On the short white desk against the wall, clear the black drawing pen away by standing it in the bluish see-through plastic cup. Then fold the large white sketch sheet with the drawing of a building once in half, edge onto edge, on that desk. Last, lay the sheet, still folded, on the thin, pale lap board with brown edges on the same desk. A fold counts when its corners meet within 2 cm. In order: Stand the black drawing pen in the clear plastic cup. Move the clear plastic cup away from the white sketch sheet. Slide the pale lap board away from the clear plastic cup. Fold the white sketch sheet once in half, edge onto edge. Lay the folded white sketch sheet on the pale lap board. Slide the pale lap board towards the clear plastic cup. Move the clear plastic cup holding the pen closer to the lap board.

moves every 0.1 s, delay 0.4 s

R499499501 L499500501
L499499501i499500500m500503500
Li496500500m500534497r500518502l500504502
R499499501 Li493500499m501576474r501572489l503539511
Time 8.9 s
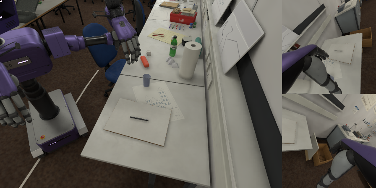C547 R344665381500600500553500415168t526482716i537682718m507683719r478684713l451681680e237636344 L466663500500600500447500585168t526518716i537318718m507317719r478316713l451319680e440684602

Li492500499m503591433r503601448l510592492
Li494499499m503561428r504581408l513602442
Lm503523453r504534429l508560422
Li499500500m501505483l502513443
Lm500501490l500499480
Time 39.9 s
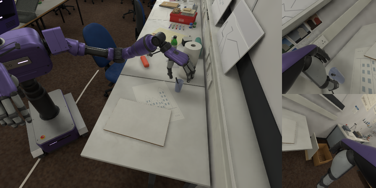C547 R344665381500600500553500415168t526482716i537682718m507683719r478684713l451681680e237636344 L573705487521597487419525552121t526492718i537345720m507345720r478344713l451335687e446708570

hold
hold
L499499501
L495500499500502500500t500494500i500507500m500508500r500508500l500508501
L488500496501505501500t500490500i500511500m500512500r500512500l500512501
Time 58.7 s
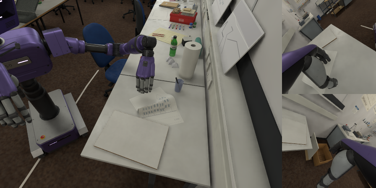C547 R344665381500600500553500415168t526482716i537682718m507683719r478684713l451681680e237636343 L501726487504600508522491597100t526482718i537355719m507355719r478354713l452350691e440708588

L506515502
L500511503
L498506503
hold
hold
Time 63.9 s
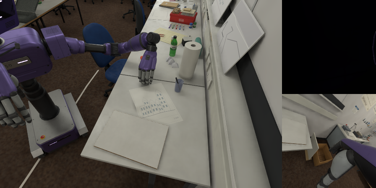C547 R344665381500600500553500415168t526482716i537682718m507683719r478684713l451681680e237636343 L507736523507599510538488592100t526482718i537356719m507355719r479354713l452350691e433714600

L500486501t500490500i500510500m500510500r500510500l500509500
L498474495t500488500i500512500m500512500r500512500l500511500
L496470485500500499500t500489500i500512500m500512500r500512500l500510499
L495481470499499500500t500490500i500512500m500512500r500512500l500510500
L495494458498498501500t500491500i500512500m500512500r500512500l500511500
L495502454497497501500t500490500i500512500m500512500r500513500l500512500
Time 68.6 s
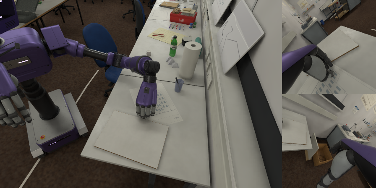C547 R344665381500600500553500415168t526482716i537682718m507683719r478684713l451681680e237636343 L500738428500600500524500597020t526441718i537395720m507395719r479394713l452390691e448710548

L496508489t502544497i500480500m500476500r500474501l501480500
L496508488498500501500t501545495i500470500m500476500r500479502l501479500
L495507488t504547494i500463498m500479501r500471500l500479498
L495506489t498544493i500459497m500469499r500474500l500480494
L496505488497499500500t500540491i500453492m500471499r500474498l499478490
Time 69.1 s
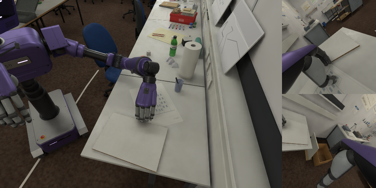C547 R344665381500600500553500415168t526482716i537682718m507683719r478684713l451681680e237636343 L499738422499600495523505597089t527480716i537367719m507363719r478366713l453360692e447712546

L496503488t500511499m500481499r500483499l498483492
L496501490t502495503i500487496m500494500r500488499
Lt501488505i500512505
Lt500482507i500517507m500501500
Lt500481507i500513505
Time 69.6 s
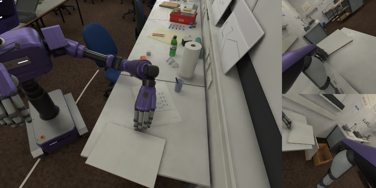C547 R344665381500600500553500415168t526482716i537682718m507683719r478684713l451681680e237636344 L497739416498600494522506597168t527538709i537303712m507320719r478325713l453329685e447713541

Lt500481506i500506502
Lt500482505
Lt500484505
Lt500486504
Lt500487503
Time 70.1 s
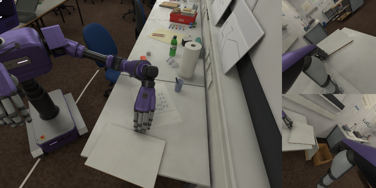C547 R344664381500600500553500415168t526482716i537682718m507683719r478684713l451681680e237636343 L497739415499600495522505597168t527526714i537319719m507320719r478319713l451324683e447713540

L499497502t500488503
L501487507
L506482517496497501500
L512482528497493501500t500506499
L519488537499490501500t500509498
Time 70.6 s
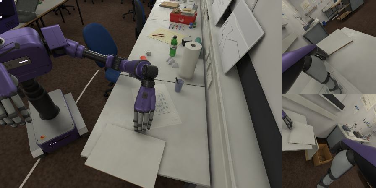C547 R344665381500600500553500415168t526482716i537682718m507683719r478684713l451681680e237636343 L497738415499600496522504597167t526513717i537320719m507320719r478319713l451324683e447712540

L523497542500489502500t500508498
L526501543501488502500
L526501544502487502500
L525501545503487501500
L524502546503487501500
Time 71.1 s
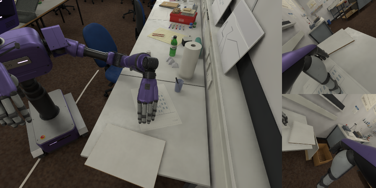C547 R344665381500600500553500415168t526482716i537682718m507683719r478684713l451681680e237636343 L504731429500600492509508599168t527514717i537320719m507320719r478319713l451324683e447710555

L523505544503488501500
L521508538503490501500
L513513524503494501500
L506517510
L501518502
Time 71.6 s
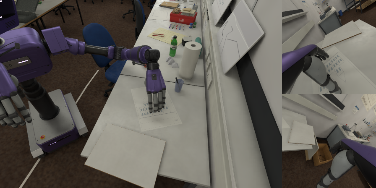C547 R344665381500600500553500415168t526482716i537682718m507683719r478684713l451681680e237636343 L518732452500600493484507599168t527516717i537320719m507320719r478319713l451324683e445706576

L500515500
L499508501
L499507501
hold
hold
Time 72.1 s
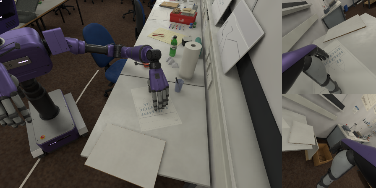C547 R344665381500600500553500415168t526482716i537682718m507683719r478684713l451681680e237636343 L522738458499600497479503598168t526516717i537320719m507320719r478319713l451324683e444706579

hold
hold
L499506501
hold
Lt499499500
hold
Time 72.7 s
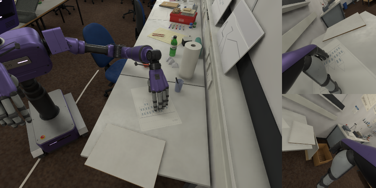C547 R344665381500600500553500415168t526482716i537682718m507683719r478684713l451681680e237636343 L522739459499600498479501598168t527516717i537320719m507320719r478319713l451324683e444706578

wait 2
L499506501498500499500
L499506500499500499500m500499501
L496506502500498499500
L490506505500493500500t500498500
L484507509500489501500t501497500
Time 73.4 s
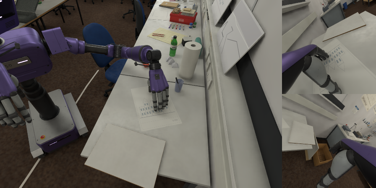C547 R344665381500600500553500415168t526482716i537682718m507683719r478684713l451681680e237636343 L522739459499600498479502598168t526517716i537320719m507320719r478319713l451324683e444706579

L482507510500488501500m500502500
L481507510500488502500t503497501m500503500
L481507509500488502500t505496501m500503500
L480507508499488502500t505496501
L480507507499488502500t506496501m500503500
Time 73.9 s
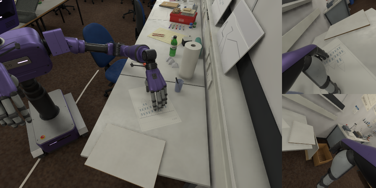C547 R344665381500600500553500415168t526482716i537682718m507683719r478684713l451681680e237636344 L517739460502600499465502594168t523515716i537320719m507318719r478319713l451324683e442704588

L480507505500488502500m500501500
L480508504500488502500t506498501
L479507503499487502500
L478507502499487502500t508500501
L478507499500488502500
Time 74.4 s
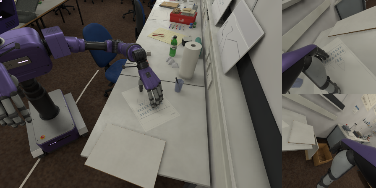C547 R344665381500600500553500415168t526482716i537682718m507683719r478684713l451681680e237636343 L508739463501600499443502582166t524512717i537320719m507320719r478319713l451324683e438704597

L478507497500488501500t509501500
L478507497500487501500
L478506496499487501500t507500500
L478506495500488502500t506498501m500504501
L478506494500488502500
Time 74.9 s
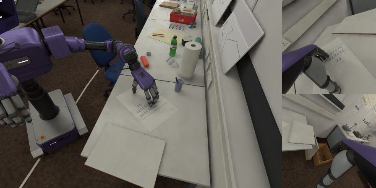C547 R344665381500600500553500415168t526482716i537682718m507683719r478684713l451681680e237636343 L498739463501600499425501566166t527511717i537320719m507318719r478319713l451324683e437706598

L479506492500488501500t503501500m500505501
L479506491499489502500t503500500
L479505491499489502500m500506501
L479505491500489502500
L479505490500489502500t504499501m501506501
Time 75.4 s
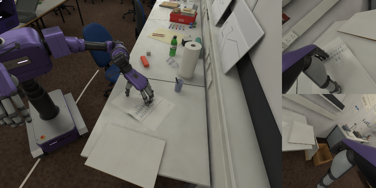C547 R344665381500600500553500415168t526482716i537682718m507683719r478684713l451681680e237636344 L489739460501600498412501548165t529509718i537320719m507317719r478319713l451324683e439705595

L480505489500490502500t504502500
L485506491500492501500m501507501
L491506495
Lt503500500
Lt502500500
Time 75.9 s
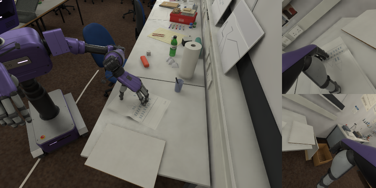C547 R344665381500600500553500415168t526482716i537682718m507683719r478684713l451681680e237636343 L479738454500600498403501525164t528509718i537320719m507318719r478319713l451324683e442712579

Lt501500500
Lt500499500
hold
Lt499499500
hold
Lt499499500m501503501
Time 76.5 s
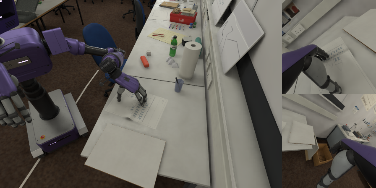C547 R344665381500600500553500415168t526482716i537682718m507683719r478684713l451681680e237636343 L477739453501600498403501522165t529511717i537320719m507321719r478319713l451324683e442714576

Lt498499500
hold
Lt498499500
Lt498499500
Lt498499500
Lt498499500
Lm501502501
Lt498499500
hold
L500497501500501501500t499491502i500509500m500509500r500508500l500505503e502500491
L500492501500501502500t499490502i500506501m500501500r500507500l500502501e506489494
L506489499500504502500t500479503i500508502m500503500r500505500l500502501e507484497
L516489496500509502500t501469502i500513503m500506501r500503500l500501500e505489497
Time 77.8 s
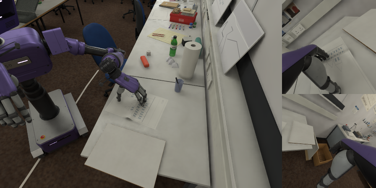C547 R344665381500600500553500415168t526482716i537682718m507683719r478684713l451681680e237636343 L477739453501600498402502522165t527512716i537320719m507320719r478319713l451324683e442714575

L522495495500511502500t500505499i500502499m500505500r500505500l500501500e502496496
L519504495499509502500m500504500l500499500
L511509496498506500500i500496498m500503500l500502501
L504511499t500497500i500501501m500501500
L499509500t501481502i500507502m500503500
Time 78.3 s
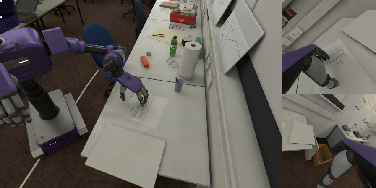C547 R344665381500600500553500415168t526482716i537682718m507683719r478684713l451681680e237636343 L483735451498600501405498533126t527485720i537336722m507330720r478329712l451329685e445706577

L498508501t500503499i500501499m500499500l500502501
L499507501l500500501
Lt500513498m501498500l500501501
Lt500504500i500499500m501497501l500499500
hold
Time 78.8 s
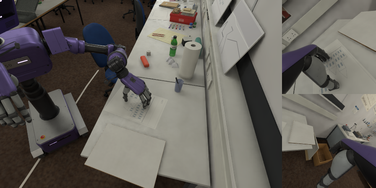C547 R344665381500600500553500415168t526482716i537682718m507683719r478684713l451681680e237636343 L486738449499600499407500537131t527492719i537336721m507334719r478331712l451331686e444706580

L499505501
Lt500499500m500496501
L499506501l500498499
hold
hold
L496506501501500503500t500508500i500493500m501487501r500493500l499492496
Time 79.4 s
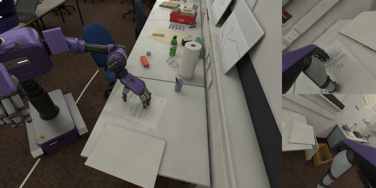C547 R344665381500600500553500415168t526482716i537682718m507683719r478684713l451681680e237636343 L486738449500600499407501537145t526504718i537332719m507334719r478331712l452332687e444706580

L490506502501498503500t501514499i500487500m501478501r500489500l499489494
L485506502501497503500t501515497m501479500r500490500l499489495
L483506502501497504500t500507498m501484499r500495500l499491496
L482505502501496505500t500502499r500498500
L482504502502496504500t501501500m500499500
L481504502502496504500t500499501m500506502
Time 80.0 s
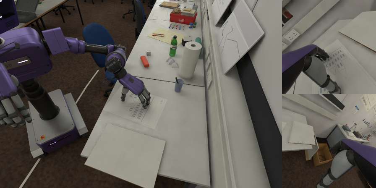C547 R344665381500600500553500415168t526482716i537682718m507683719r478684713l451681680e237636343 L482739450501600499406502534168t526516717i537320719m507316719r478320713l452326684e444707579

L481504502502496504500t500498501m500509502
L481505503502496504500m500512502
L481505502502497504500m500514502
L482505502502497504500m499515502
L482505502502496504500t501500500m499515502
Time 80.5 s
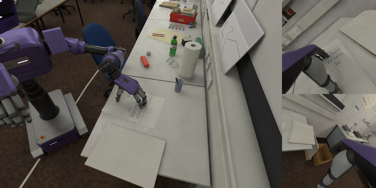C547 R344665381500600500553500415168t526482716i537682718m507683719r478684713l451681680e237636343 L473739450500600499403500526168t526518716i537319719m508305718r478318713l451322681e444711575

L485505502502497505500t501500500m499514502
Lm500513503
Lm500513503
L498506501
Lt500501500m500512502
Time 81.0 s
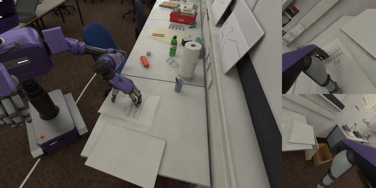C547 R344665381500600500553500415168t526482716i537682718m507683719r478684713l451681680e237636343 L466739451500600499402501520168t526516717i537319719m507314718r478318713l451322681e444713571

Lm500512502
Lm500513502
hold
hold
hold
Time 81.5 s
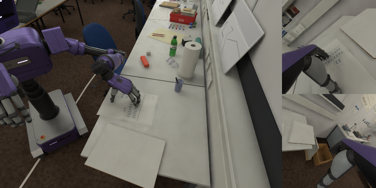C547 R344665381500600500553500415168t526482716i537682718m507683719r478684713l451681680e237636343 L465739450501600500402501520168t527517717i537319719m507317719r478318713l451322681e444714569

Lm500512502
hold
hold
Lm501512501
hold
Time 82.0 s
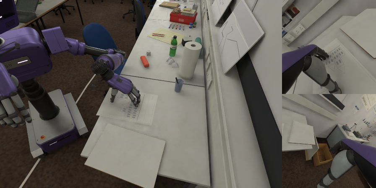C547 R344665381500600500553500415168t526482716i537682718m507683719r478684713l451681680e237636343 L465739450501600500402501520168t526517717i537319719m507318719r478318713l451322681e444714569

hold
hold
L496506502
L492506503501500505500m500509502
L490506504501501504500
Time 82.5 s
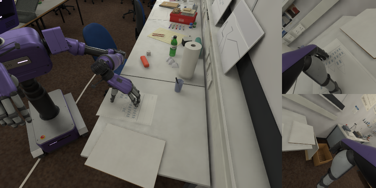C547 R344665381500600500553500415168t526482716i537682718m507683719r478684713l451681680e237636343 L465739450501600500402501520168t526517717i537319719m507321719r478318713l451322681e444714569

L489506504
L491506503500501504500m500508501
Lm500507501
Lm500506501
Lt500499500m500505501
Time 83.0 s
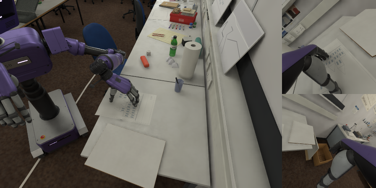C547 R344665381500600500553500415168t526482716i537682718m507683719r478684713l451681680e237636343 L462739451502600500402502520168t527517717i537319719m507321720r478318713l451322681e444714570

hold
R500497501 L498504501m500504500
R499491502e498500499 L498498501m500503500e496509485
R499483502e497492501 L498489501m500503500e493507483
R499475503499500499500e497486502 L499478502m500502500e492500482
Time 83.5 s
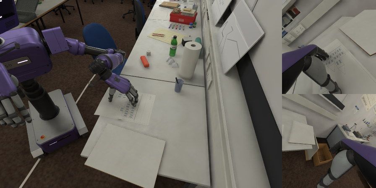C547 R344665381500600500553500415168t526482716i537682718m507683719r478684713l451681680e237636343 L461739451502600499402502521168t526518716i537319719m507322720r478318713l451322681e443714571

R498472503e498485503 L499472502e494494481
R499475501e499487502 L499474501m500497500e496490484
R500479500e498489502 L499479500m500496500e497487487
R500479501e498489501 L500479501m500496499e497485489
R499479502e498489501 L500479501e497485491
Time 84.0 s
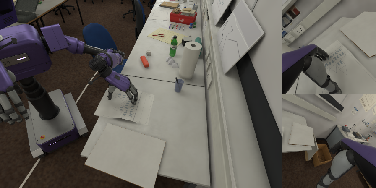C547 R344656381501600500553499415168t526482716i537682718m507683719r478684713l451681680e236630345 L461732452499600499402499521168t526517716i537319719m507324720r478318713l451322681e441714568

R499479502e498489501 L499479501m500499500e497484492
R499481501e498490501 L499480501e497485492
R500482501500500500500e498491501 L499481501e497486492
R500483501e498491501 L499483501e496486492
R500486501e497492500 L499487501e495486494
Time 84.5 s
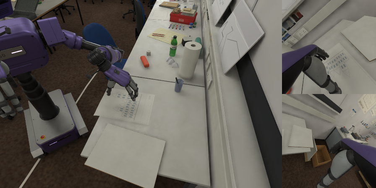C547 R344643381500600500553499415168t526482716i537682718m507683719r478684713l451681680e236618347 L460719451498600500402498521168t526517717i537319719m507319719r478318713l451322681e439703566

R499492500e497497498 L500493502e496491494
R499498500 Le498499493
L499501501500500500500
hold
hold
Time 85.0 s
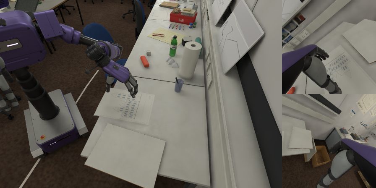C547 R344635381500600500553500415168t526482716i537682718m507683719r478684713l451681680e235610349 L460711452498600500402498521168t526516717i537319719m507319719r478318713l451322681e438694567

R499497503500500500500
hold
R500500501
hold
hold
